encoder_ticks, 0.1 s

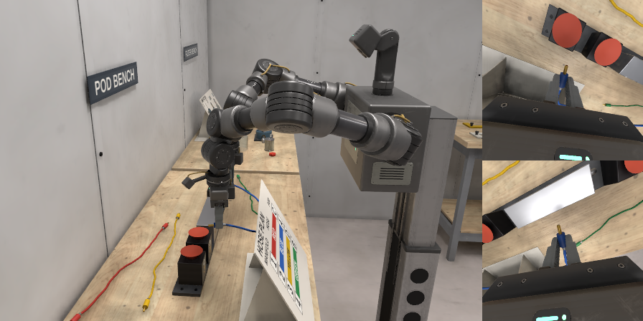R joints 110 -6 -115 78 -68 25 6, 543 9 186, -1 -1 -100, -20 -98 1, 13. L joints 116 34 -127 98 -66 19 -20, 549 305 186, 0 0 -100, 16 -99 0, 13. Torso joints 834. Base. Camera 430 1339 733, 5 -94 -33, -100 -6 0
3295,1981,741,2934,1274,2331,2115,13,3373,2431,602,3160,1301,2263,1822,13,834,0,0,2048

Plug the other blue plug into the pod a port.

3290,1957,735,2912,1285,2336,2081,0,3370,2439,591,3153,1308,2261,1767,0,834,0,0,2048
